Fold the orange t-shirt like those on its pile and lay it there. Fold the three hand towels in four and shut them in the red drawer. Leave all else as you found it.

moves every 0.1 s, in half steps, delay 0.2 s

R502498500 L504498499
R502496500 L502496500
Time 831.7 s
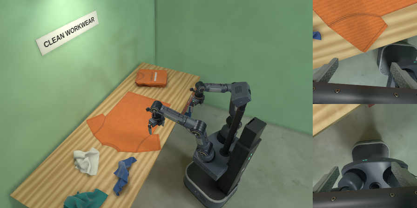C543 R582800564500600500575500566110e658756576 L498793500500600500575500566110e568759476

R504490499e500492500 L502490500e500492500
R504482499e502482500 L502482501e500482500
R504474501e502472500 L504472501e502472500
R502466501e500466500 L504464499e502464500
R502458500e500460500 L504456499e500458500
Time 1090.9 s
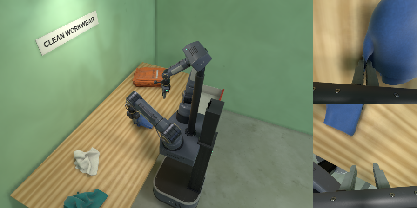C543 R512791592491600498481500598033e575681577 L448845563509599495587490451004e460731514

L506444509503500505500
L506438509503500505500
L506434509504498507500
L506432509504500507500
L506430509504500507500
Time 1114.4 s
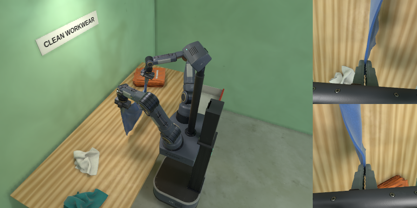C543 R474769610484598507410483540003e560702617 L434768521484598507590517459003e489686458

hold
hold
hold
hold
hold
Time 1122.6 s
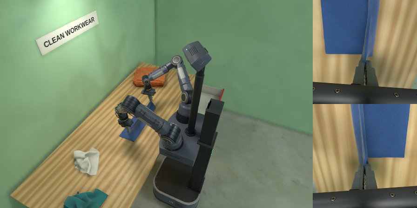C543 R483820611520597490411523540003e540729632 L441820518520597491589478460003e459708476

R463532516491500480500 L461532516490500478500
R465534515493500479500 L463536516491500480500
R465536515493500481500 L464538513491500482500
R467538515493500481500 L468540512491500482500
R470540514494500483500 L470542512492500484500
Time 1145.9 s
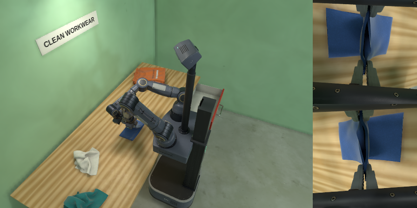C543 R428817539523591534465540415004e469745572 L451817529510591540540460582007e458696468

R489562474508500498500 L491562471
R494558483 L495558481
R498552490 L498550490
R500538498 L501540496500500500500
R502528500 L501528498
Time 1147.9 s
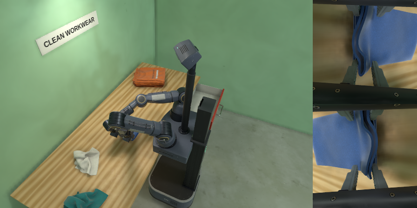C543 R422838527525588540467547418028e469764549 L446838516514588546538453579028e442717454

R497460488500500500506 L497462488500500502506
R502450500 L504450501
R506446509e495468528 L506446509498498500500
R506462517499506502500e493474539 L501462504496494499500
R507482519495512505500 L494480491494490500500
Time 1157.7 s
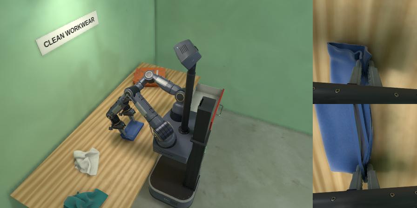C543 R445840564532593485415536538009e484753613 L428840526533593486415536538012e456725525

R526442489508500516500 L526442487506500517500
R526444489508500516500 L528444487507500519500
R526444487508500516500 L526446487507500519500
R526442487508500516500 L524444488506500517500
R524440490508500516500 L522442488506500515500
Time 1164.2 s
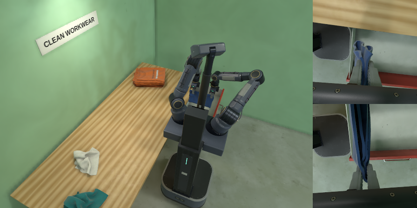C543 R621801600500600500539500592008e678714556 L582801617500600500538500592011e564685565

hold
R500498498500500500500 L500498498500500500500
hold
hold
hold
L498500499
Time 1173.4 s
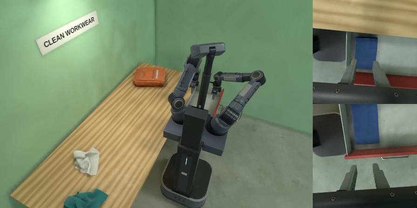C543 R626804603500600500540500591032e679715555 L580803624500600500541500591033e564687572

B488519538
B486521545
B484525551
B483528557
B481530562
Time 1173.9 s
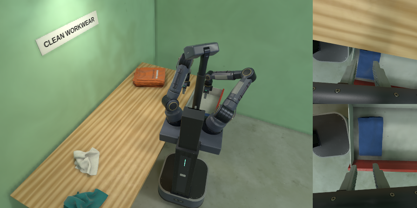C543 R605804607500600500530500596032e664715565 L558803622500600500530500595033e547687568

B479532568
B477535572
B475537577
R497498497 B474538580
B474539582
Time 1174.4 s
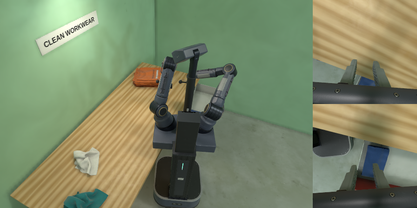C543 R565804607500600500507500600032e632715580 L516803611500600500507500600033e518687556

B473541586
B472542589
B471542588
B471543589
B471543591
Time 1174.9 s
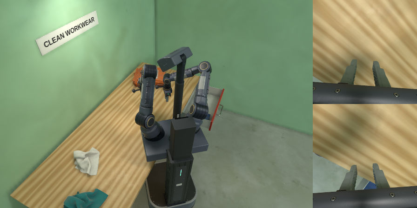C543 R514804593500600500477500597032e586715587 L466803582500600500478500597033e484687531

B471543591
B472541587
B472541586
B473540585
B473540582
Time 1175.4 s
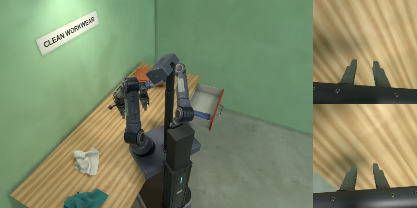C543 R467804563500600500448500585032e537715579 L425803537500600500448500586033e458687494

B475537577
B477535573
B478533569
B480531565
B481529560
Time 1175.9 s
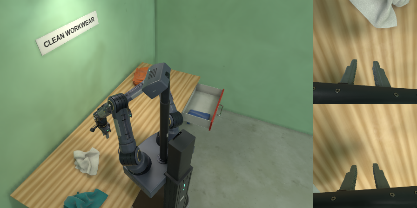C543 R435804523500600500426500567032e498715559 L401803487500600500426500567033e446687455

B484526554
B485524549
B488520541
B490517533
B492513527
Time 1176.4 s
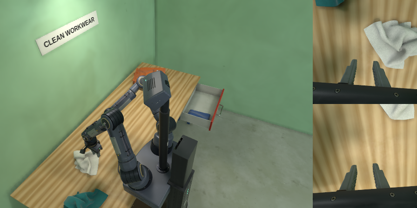C543 R419804490500600500414500550032e473715539 L394803447500600500414500551033e444687426

B494510521
B496506513
hold
hold
hold
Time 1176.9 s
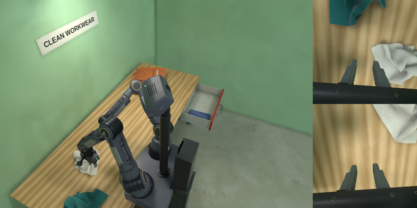C543 R415804475500600500409500542032e464715528 L393803430500600500410500543033e445687413

hold
hold
R499500502500496500500 L501500498500506500500
R494500508500494500500 L500500498500514500500
R489502513500490500500 L497502497500520500500
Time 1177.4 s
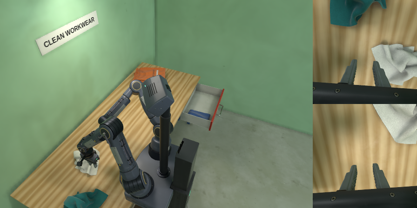C543 R415804475500600500409500542032e464715528 L394803430500600500410500543033e445687413

R485502514500488500500 L497504497500524500500
R484502517500486500500 L497504495500528500500
R484502517500484502500 L497504495500530500500
R484504517500484502500 L497504495500530500500
R482504517500486500500 L497506497500530500500
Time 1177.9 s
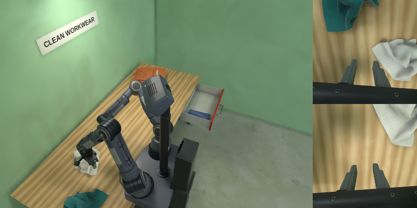C543 R411804479501600500405501532032e463717529 L392804429500600500420500560033e443687411

R482504517500486500500 L497506497500530500500
R481504515500484500500 L497506497500530500500
R481506513500484500500 L497504497502532501500
R481506513500484500500 L497506497502532500500
R481506513500484502500 L497506497500530500500
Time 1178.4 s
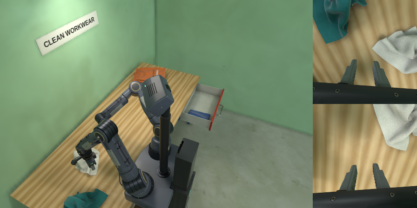C543 R406806483500600500402501519032e462720531 L391806429500600500439500579033e439688409

R481506513500484502500 L498506499500530500500
R480506511500484502500 L498506499500532500500
R480506511500484500500e489522505 L498508499500532500500
R482506509500484500500e488522503 L498508500500530500500
R482508509500484500500e488520501 L499508502500530500500
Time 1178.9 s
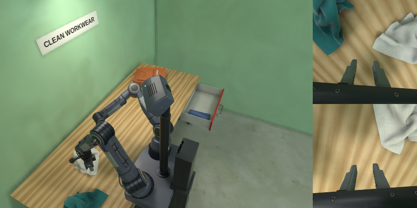C543 R400808487500600500400500505032e460724532 L390808428501600500464500593033e436689406

R480506509500484502500e487516499 L498506500499530502500
R480506509500482502500e488518501 L498508500499530502500
R480508509500482502500 L498508500500530500500
R477510508500482502500 L499508502500530500500
R477510508500482502500 L498508500498532500500
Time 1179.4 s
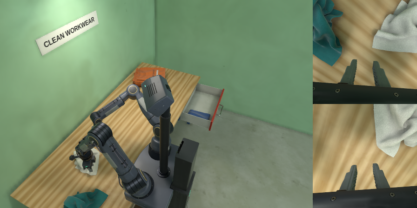C543 R395810490500600500401500489032e457728532 L389810429500600499490500600033e433690405

R479510507500482502500 L500508502498530500500
R479510507500482502500 L500508502500530500500
R477510506500482502500 L500510502500530500500
R477510506500480502500 L498510500498532500500
R479512505498480500500 L499510502498530500500
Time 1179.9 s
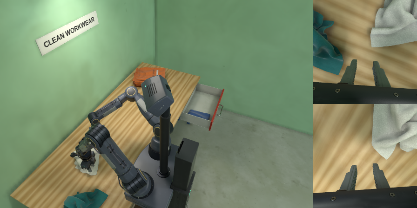C543 R389813492499600500404498473032e454733532 L389812430500600499518501598033e430691404

R481514505499482502500 L499510502500530500500
R481514505500482502500 L499510502500532500500
R483514504500482502500 L499510502499532502500
R483512504500482502500 L499512504499530502500
R485514504499482502500 L499512502500530500500
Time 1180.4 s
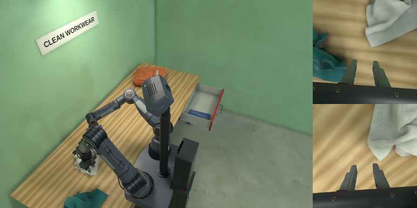C543 R383816493498600499410498457032e451737531 L388815430499600498545502589033e426693404

R484512502500482502500 L499514502500532500500
R486514502500482500500 L497514503498530500500
R487514499500480500500e489526497 L499514504498530500500
R488516501499482502500 L498514507500530502500
R489516499499482502500 L500516506500532502500
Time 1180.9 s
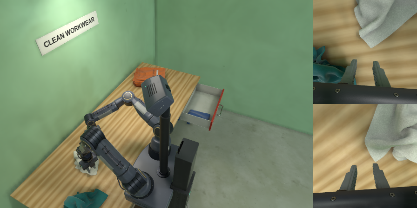C543 R379820494498600498418497444032e448741529 L387819431498600497567503574033e423695404

R487516499499482502500 L500518506500532502500
R487518497500480500500 L500518506500532502500
R487518499500480500500 L500520508500532502500
R489518497500482502500 L500520508498530500500
R491518496499482502500 L501520510498530500500
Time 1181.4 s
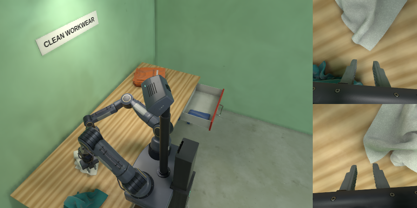C543 R375825494497600497428496430032e446747529 L386824433496600498585504553033e419698405

R491518496499482502500 L502520510500530502500
R491520496498482500500 L502522510500530502500
R491520496500480500500 L501522510500532502500
R491520496500480502500 L501524510500532502500
R493520496499482502500 L501524510500530502500
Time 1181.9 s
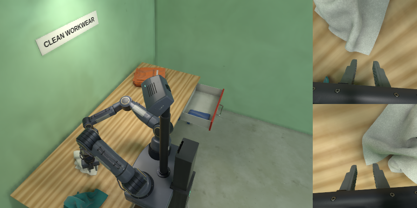C543 R372830494497600495441494420032e444751527 L386829436495600499596505528033e415702407

R495518495499484502500 L501520510499526502500
R497516495498486500500 L501518510499522502500
R497512497500490500500 L501512506500516500500
R499508496500494500500 L503510503500512500500
L502504501500508500500
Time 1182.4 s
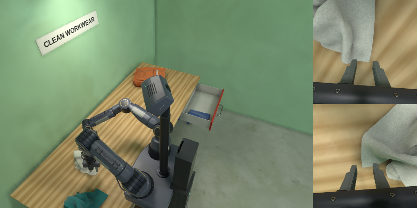C543 R370835493497600493453493412032e442755525 L386835439493600500600507505033e412706410

R502500500500498500500
hold
hold
R501506498 L502506500
R501514498 L502514500
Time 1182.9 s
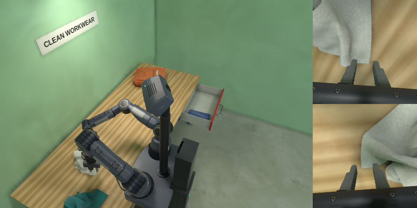C543 R370836492497600494456493411032e441756525 L386836439493600500600507500033e411708410

R502524500 L502522501
R502528500e495526497 L502528501
R502532500 L504532501500498500500
R502532500 L504532501
R500524502 L504524501
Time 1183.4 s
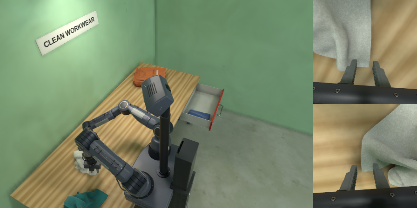C543 R370842492498600493455493411032e441759524 L386841439494600500600506500033e410711413

R502514500 L502514501
L502506501
hold
hold
R501506498500500500496 L500506500500500500495
